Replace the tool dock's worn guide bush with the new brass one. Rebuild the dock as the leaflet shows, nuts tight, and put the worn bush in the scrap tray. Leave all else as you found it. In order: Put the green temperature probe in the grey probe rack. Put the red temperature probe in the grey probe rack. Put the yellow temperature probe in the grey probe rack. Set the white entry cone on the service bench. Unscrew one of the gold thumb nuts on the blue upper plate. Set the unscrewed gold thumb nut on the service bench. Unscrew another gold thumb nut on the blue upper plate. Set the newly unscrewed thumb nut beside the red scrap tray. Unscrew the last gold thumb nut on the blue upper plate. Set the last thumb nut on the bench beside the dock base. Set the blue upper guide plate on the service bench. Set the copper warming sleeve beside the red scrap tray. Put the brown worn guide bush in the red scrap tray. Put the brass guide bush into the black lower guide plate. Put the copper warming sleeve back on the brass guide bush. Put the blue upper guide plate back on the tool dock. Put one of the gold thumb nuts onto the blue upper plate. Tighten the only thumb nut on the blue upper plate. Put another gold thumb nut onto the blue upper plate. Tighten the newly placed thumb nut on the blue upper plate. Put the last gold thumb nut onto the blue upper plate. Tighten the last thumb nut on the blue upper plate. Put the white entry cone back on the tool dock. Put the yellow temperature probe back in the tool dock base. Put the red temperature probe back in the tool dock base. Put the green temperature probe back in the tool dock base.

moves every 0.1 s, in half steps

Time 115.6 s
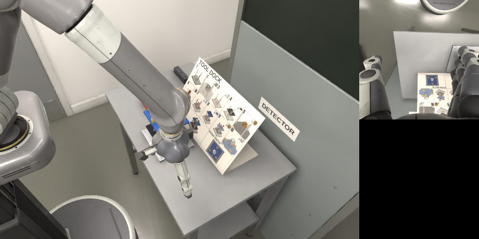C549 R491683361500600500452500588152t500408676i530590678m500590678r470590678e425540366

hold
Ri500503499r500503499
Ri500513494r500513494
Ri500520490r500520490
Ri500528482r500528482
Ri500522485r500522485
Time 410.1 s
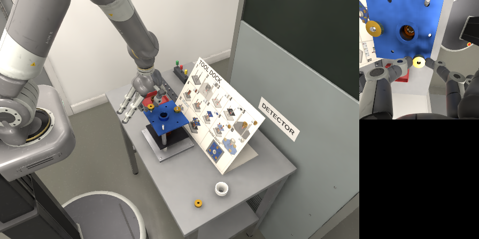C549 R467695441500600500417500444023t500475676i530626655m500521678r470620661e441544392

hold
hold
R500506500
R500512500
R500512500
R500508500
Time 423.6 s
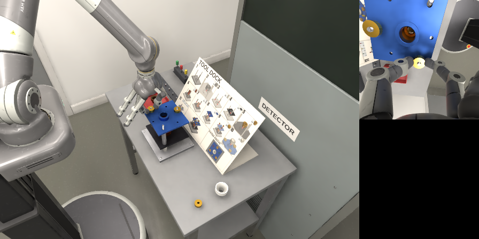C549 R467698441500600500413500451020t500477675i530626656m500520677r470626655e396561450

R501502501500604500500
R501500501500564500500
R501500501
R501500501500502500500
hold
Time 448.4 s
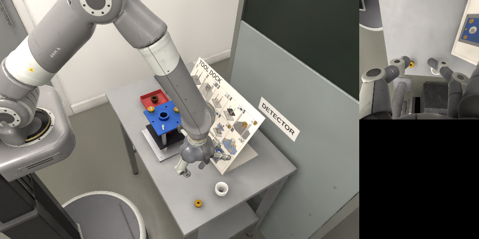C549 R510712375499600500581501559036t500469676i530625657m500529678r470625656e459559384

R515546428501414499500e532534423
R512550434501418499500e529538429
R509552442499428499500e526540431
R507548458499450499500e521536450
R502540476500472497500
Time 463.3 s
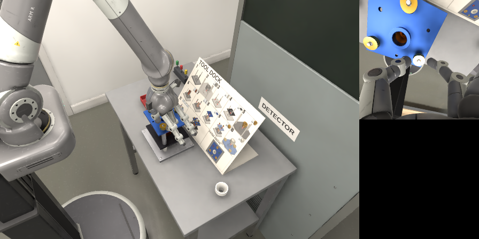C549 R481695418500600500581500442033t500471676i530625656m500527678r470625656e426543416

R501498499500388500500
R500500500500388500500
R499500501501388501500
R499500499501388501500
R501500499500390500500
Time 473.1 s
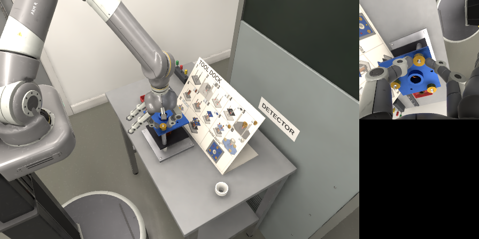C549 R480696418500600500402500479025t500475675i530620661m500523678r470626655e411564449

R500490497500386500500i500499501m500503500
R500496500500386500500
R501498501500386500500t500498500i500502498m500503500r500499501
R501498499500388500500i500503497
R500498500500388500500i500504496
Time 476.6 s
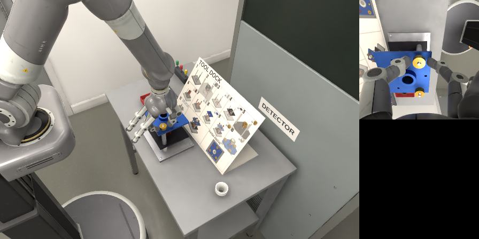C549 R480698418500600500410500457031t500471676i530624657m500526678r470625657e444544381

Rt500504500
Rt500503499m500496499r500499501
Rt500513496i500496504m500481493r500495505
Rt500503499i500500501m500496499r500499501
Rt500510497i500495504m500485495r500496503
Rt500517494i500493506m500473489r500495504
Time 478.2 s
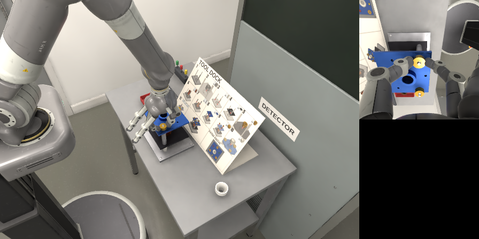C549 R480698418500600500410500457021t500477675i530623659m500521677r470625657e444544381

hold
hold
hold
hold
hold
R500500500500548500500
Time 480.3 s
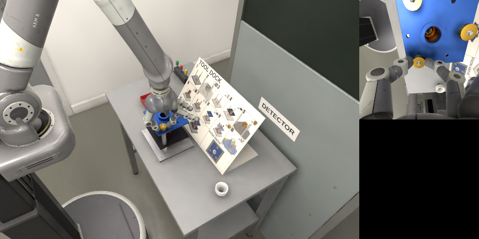C549 R480698418500600500596500526021t500476676i530626655m500521677r470626655e432543410

R500500500500612500500
R501500499500612500500
R501500499500612500500
R500500500499612499500
R500500500499612499500e474518554
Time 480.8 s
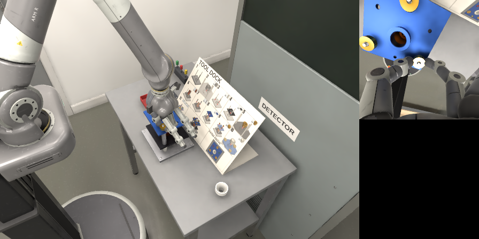C549 R480698418500600500568500427021t500476676i530626655m500521677r470626655e426546420

R500500500500612500500
R500500500500612500500
R500500500500612500500
R500500500500612500500
R500500500499612501500
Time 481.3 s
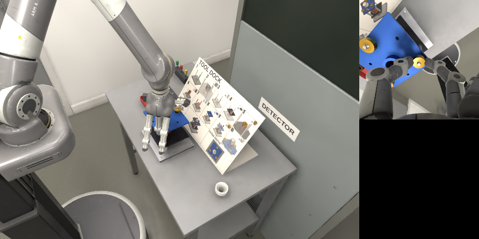C549 R480698417500600500467500406021t500476676i530626655m500521677r470626655e420553435

R500500500499612501500
R500500500499612499500
R500500500499612499500
R500500500500612500500
R500500500500612500500
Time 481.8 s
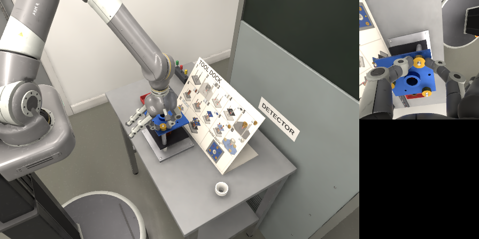C549 R480698418500600500401500486021t500477676i530626655m500521677r470626655e412565449

R500500500500606500500
R500500500500564500500
R500500500500520500500
R500500500500502500500
hold
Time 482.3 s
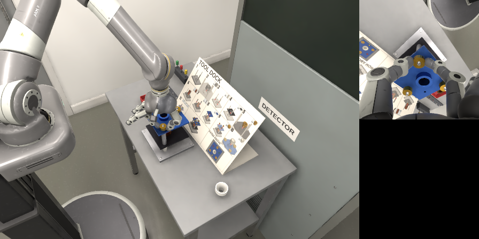C549 R480698418500600500403500526021t500477676i530626655m500521677r470626655e409572456

Rt500508498m500488496
R500498500t500503499m500496499
R500496500500492500500t500499500m500501500
R500490500500452500500t500498500m500502500
R500484500500408500500t500497500m500503500
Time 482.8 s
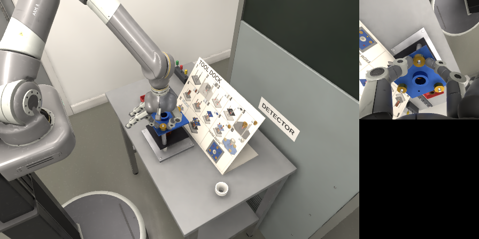C549 R480697418500600500400500500025t500475676i530626655m500523678r470626655e410569454

R500486497500388500500t500496500m500503500
R500492497500386500500
R501496499500388500500i500499501m500502500
R500498500499388501500t500498500m500502500r500499501
R500498500499388501500
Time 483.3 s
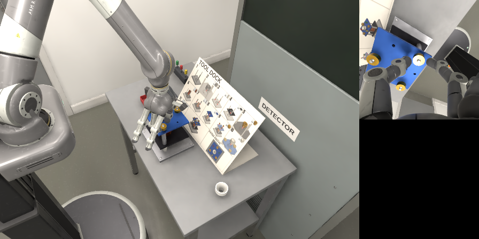C549 R480695417500600499454500411032t500471676i530626656m500526678r470626656e416554439

R500500500500388500500i500499501
R500500500501388501500r500499501
R500500500501388501500
R503498500500388500500
R500498500500388500500
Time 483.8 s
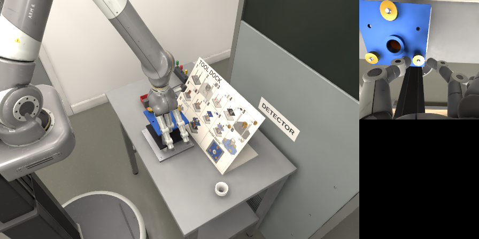C549 R481695418500600500558500418033t500470676i530625656m500527678r470625657e423546424

R500500500500388500500
R500500500500388500500
R500500500501388501500
R500498500501388501500
R499500499500388500500
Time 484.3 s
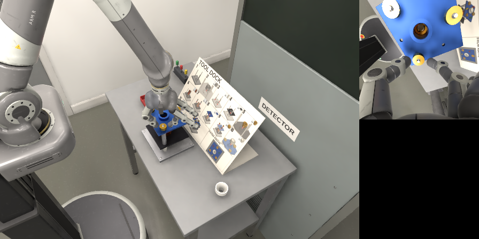C549 R481695418500600500599500514033t500470676i530625656m500527678r470625657e428542412

R500500500500388500500
R500500500500388500500e512496469
R500500500500388500500
R499500499499388501500
R500498500500388500500
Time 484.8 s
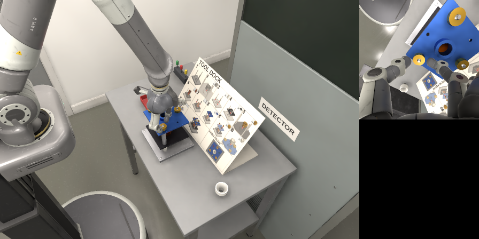C549 R480695418500600500533500594033t500470676i530625656m500527678r470625657e432541402

R500500500500388500500
R499500499500390500500
R500500500500390500500
R500500500500388500500
R500500500499388501500
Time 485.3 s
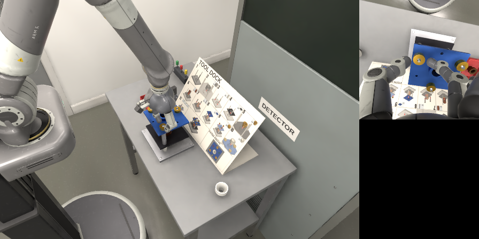C549 R480695418500600500432500573033t500470676i530625656m500527678r470625657e436541392

R500500500499388501500
R500506500501388501500e518506472
R499512499501388501500
R500514500500388500500
R500512500500396500500
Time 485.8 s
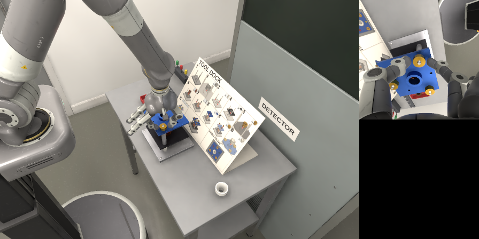C549 R480698418500600500403500474033t500470676i530625656m500527678r470625657e442543385

R500508500500436500500
R500502500500480500500
hold
hold
Rt500505500m500496500
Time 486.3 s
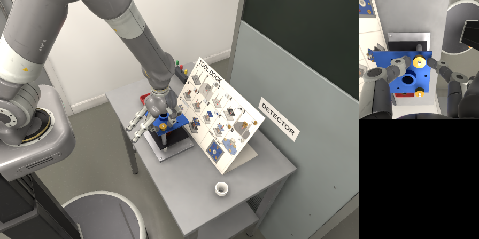C549 R480698418500600500410500457033t500470676i530625656m500527678r470625657e444544382

hold
Rt500505500m500496500
Rt500505500m500496500
Rt500506498i500499501m500491497r500499501
Rt500519492i500496504m500471487r500496503
Rt500530486i500493506m500456476r500492506
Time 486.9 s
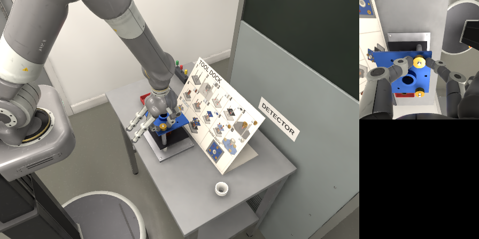C549 R480698418500600500410500457021t500476676i530624657m500522677r470624658e444544382

Rt500528486i500493506m500459477r500492507
Rt500527487i500492506m500460479r500492506
Rt500526489i500492506m500462481r500492506
Rt500525489i500492506m500463481r500492506
Rt500524490i500492505m500464482r500497502
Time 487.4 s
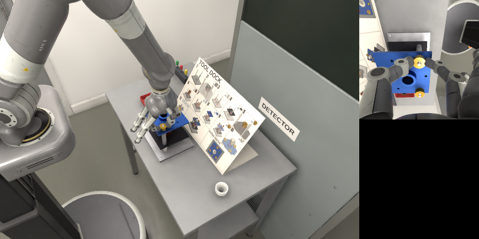C549 R480698418500600500410500457019t500478675i530614666m500521677r470609670e444545382

Ri500492505
Ri500516487r500508494
Ri500517487r500508494
Ri500516488
Ri500507494r500508494
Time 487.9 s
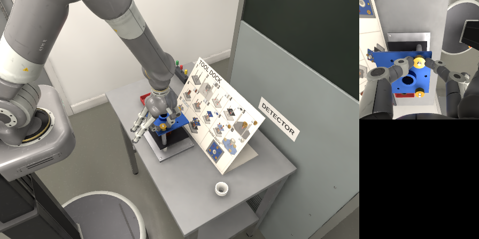C549 R480698418500600500410500457019t500478675i530623658m500521677r470609670e444545382

hold
Rr500508494
Rr500508494
hold
hold
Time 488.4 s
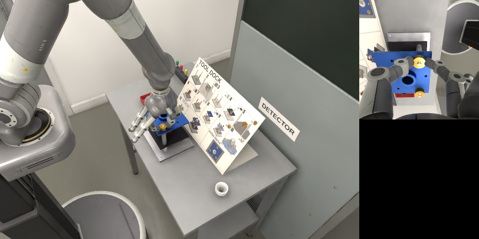C549 R480698418500600500410500457019t500478675i530626655m500521677r470617664e444544382

hold
Rr500508493
hold
hold
hold
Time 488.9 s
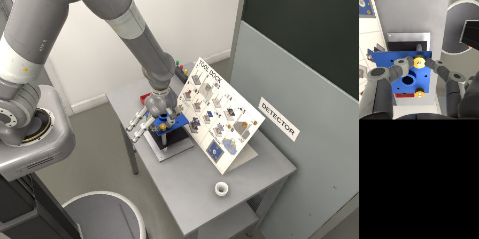C549 R480698418500600500410500457019t500478675i530626655m500521677r470625656e444545382

hold
hold
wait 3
R500498500501546499500
R500498500501594499500
R500498500500608500500
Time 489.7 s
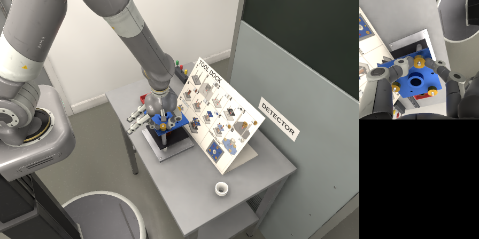C549 R480698418500600500400500501019t500478675i530626655m500521677r470626656e443544385

R500498500500608500500
R500498500500610500500
R500498500500610500500
R500498500500610500500e480496540
R501498501500608500500
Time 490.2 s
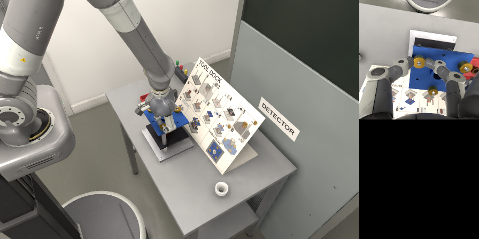C549 R480698418500600500452500588019t500478675i530626655m500521677r470626656e439543394

R501498501499608499500
R501498501499608499500
R501498501500608500500
R501498501500608500500
R501498501500608500500
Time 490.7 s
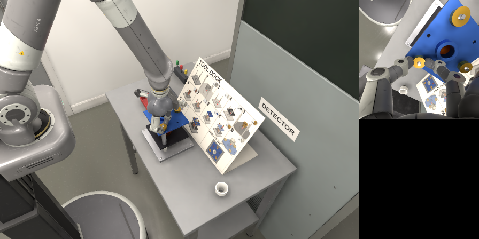C549 R480698418500600500553500585019t500477675i530626655m500520677r470626656e434543404

R501498501500608500500
R503498500500608500500
R501498499500608500500
R501500499500608500500
R501500499500608500500e479512547
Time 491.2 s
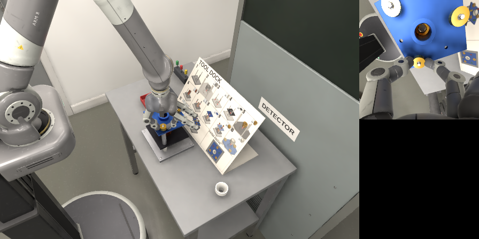C549 R480699418500600501600500496019t500477675i530626655m500520677r470626656e430544413

R501498499499608499500
R500498500497608500500
R501498499500610500500
R501500499500610500500
R501498499500608500500
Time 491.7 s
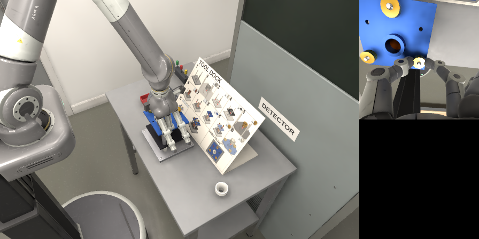C549 R480699418500600500555500416019t500477675i530626655m500520677r470626656e424549426

R501498499500608500500
R501500499500608500500
R500498500500608500500
R500498500499608501500
R500500500499602501500
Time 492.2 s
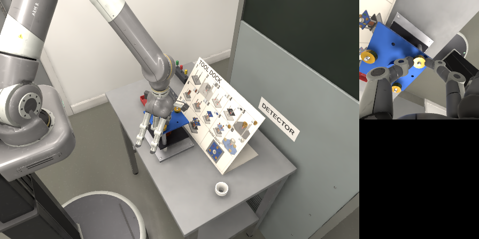C549 R480699418500600500446500416020t500477675i530626655m500521677r470626656e418556440

R500498500499564499500
hold
hold
hold
R499500499501548501500
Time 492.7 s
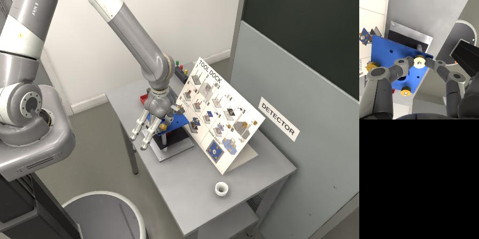C549 R480699418500600500429500430020t500478675i530626655m500521677r470626656e415559444

R499500499501590501500
R500498500500566500500
hold
R500498500500504500500
hold
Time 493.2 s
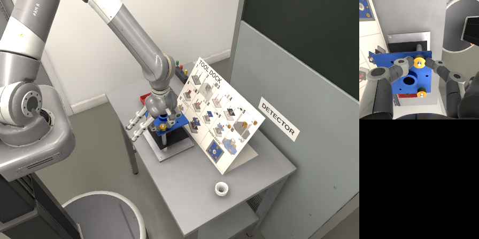C549 R480699418500600500408500462020t500477675i530626655m500521677r470626656e413565449

hold
R499500499500550500500
R499500499500592500500
R500498500500566500500
R500500503501524499500
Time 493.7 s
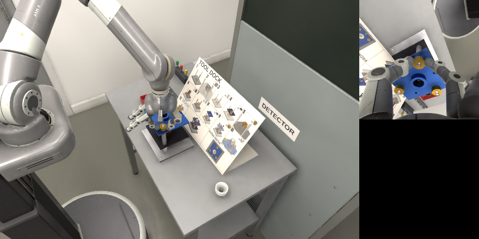C549 R480698417500600500400500504019t500478675i530626655m500521677r470626656e410570454

hold
hold
R501498507500500500500t500518493m500472488
Rt500506498m500490497
R500496506t500499500m500501500
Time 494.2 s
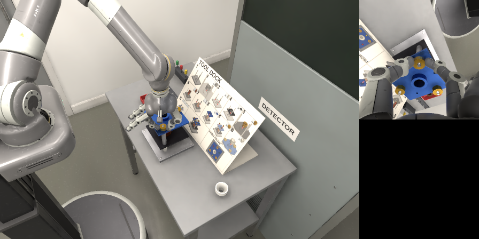C549 R480698417500600500400500505021t500477676i530626655m500522678r470626656e410571454

R500494506t500498500m500502500
R500492506t500497500m500503500
R500490503t500496499m500503499
R499482499t500487500i500499501m500512500r500499501
R500472497500498500500t500484500m500515500
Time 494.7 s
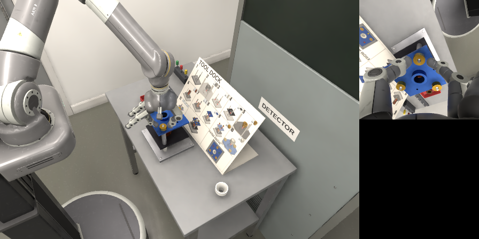C549 R480695418500600500400500505037t500469676i530626656m500530678r470626656e408569454

R509464492500488500500
R519464482500472500500i500499501
R538476467500448500500
R554490455499428501500
R561502448499420501500
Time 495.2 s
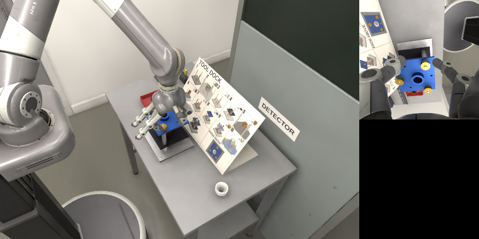C549 R488688411500600500405500468057t500459676i530625657m500540678r470625656e416561445

R562512447500416500500
R562518447501414499500
R562522447500414500500
R561526448500414500500
R561530448501414499500
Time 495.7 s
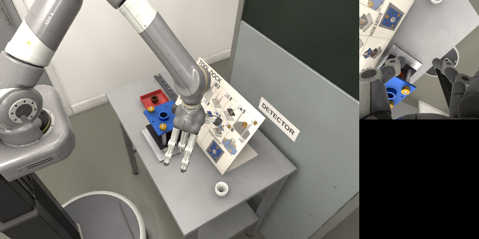C549 R507695395499600500468500405057t500459676i530625657m500540678r470625656e439559428

R561532445501414499500
R561536445501416499500
R561540448500416497500
R561544448500414497500
R560550447500414500500
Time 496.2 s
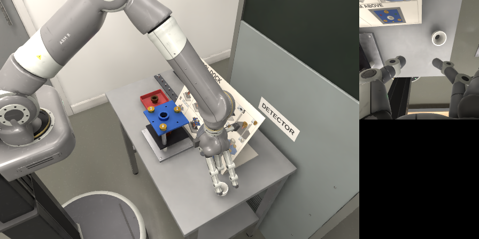C549 R524706380499600500549500413057t500459676i530625657m500540678r470625656e458566409

R560556447500418500500
R555562454501426499500
R545562463500438497500
R529554475500458497500
R513544488501478499500
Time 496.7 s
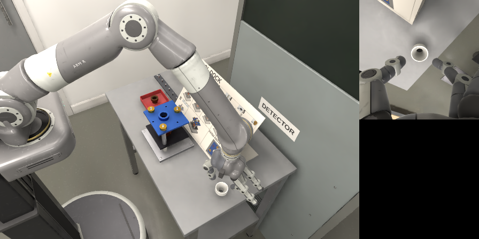C549 R536722370499600500588501453057t500459676i530625657m500540678r470625656e472580393

R504532496
R500522500
R499512501499500499500
R499508501
hold
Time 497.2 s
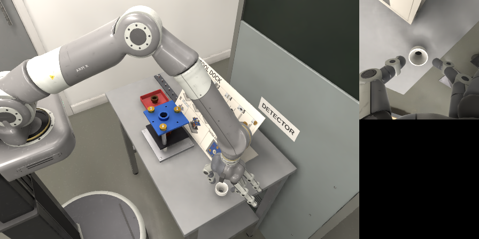C549 R536726370500600500589500455057t500459676i530625657m500540678r470625656e474584392

hold
hold
R497514500
R497530500
R500538500
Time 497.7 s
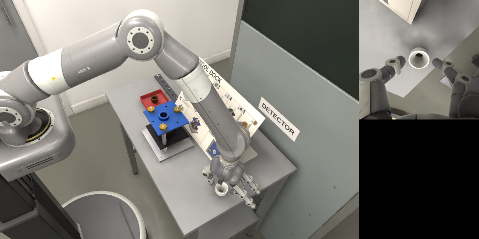C549 R536730370500600500589500455057t500459676i530625657m500540678r470625656e475586392

R503532500e510526502
R500518500e506514503
Re501504501
hold
hold
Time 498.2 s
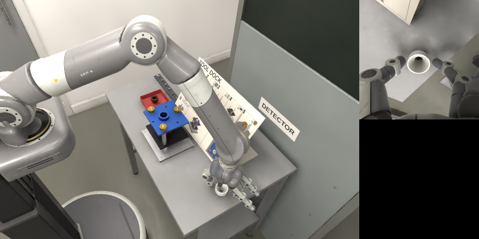C549 R536734370500600500589500455057t500459676i530625657m500540678r470625656e477589392

R500500500t500504500m500496500
Rt500505500m500495500
hold
Rt500505500m500495500
Rt500505500m500495500
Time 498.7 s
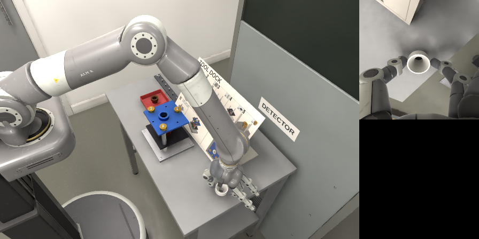C549 R536734370500600500589500455047t500464676i530625657m500534678r470625656e477589392

Rt500505500m500495500
Rt500505500m500495500
Rt500503499i500499501m500495499r500499501
Rt500507498i500494505m500488497r500496504
Rt500512497i500493506m500480494r500492507
Rt500513496i500492506m500479493r500491508
R500496500t500514496i500492506m500479493r500492507
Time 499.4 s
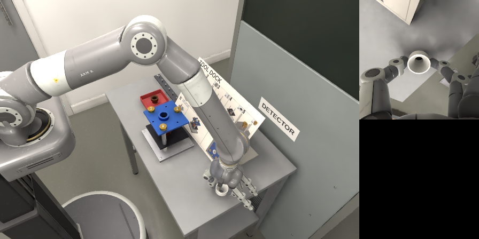C549 R536734370500600500589500455041t500466676i530618662m500531678r470619662e477589392

R500492500i500492506r500491507
R500486500i500492505m500479494r500493505
R499480501i500492505r500494504
R494466508i500492505
R487450515500496500500i500492505r500497502
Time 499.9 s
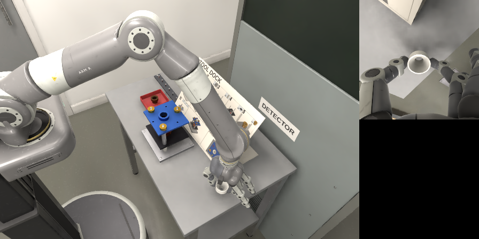C549 R536729370500600500589500455040t500467676i530607670m500531678r470608670e475585393

R469434534500492500500i500492505r500496502
R455422554500490500500i500491504r500496502
R441420566500486500500
R436424572500484503500i500495502r500496502
R435430574500484503500r500495502
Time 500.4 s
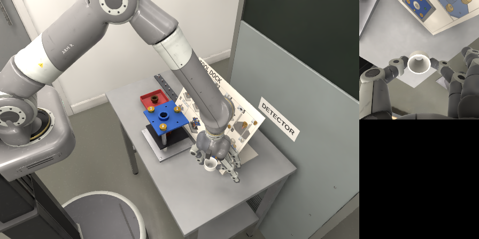C549 R525711383501600500593499463040t500467675i530596676m500531678r470604672e460564400

R433434577500484503500
R430438580500484503500r500495502
R428442581499484501500r500495502
R428444584500482503500
R428448584500482503500
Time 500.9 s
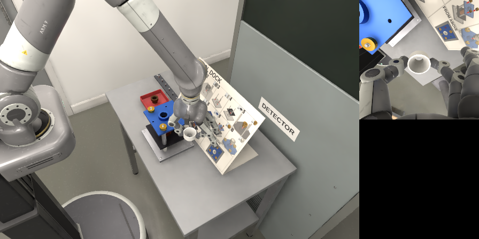C549 R504692407501600500598499480040t500467675i530594676m500531678r470596676e439548408

R425454584500482503500
R424460585500482503500
R428472584499484501500
R435488574499486501500e454486521
R453510552501488501500e480500522
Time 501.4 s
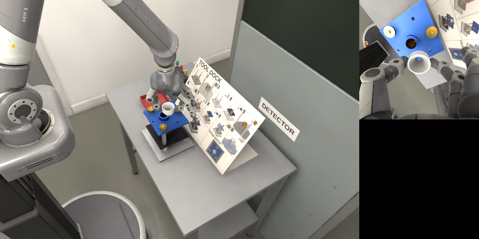C549 R484683429501600499600499496040t500467675i530594676m500531678r470595676e421539412

R475526529e501508518
R491528511501498501500
R498520504
R500512500
R500508497500500500500
